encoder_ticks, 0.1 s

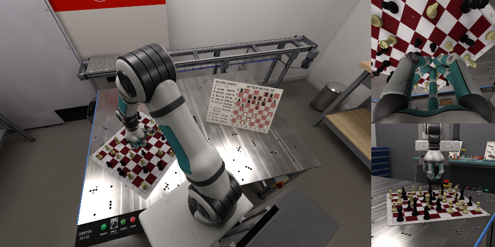R joints -9 34 114 1 32 -82, 536 77 127, 0 1 -100, -1 100 1, 14, tips 0 -16 145, 14 -5 144, 9 12 143, -9 12 143, -14 -4 144. Torso joints 762. Base. Camera 5 143 902, 50 -36 -78, -58 -81 0
1946,2435,3340,2056,2415,1113,14,0,-16,145,14,-5,144,9,12,143,-9,12,143,-14,-4,144,762,0,0,2048

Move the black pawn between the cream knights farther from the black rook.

1946,2435,3342,2054,2412,1115,25,0,-20,147,20,-7,147,12,17,147,-12,17,147,-20,-6,147,762,0,0,2048
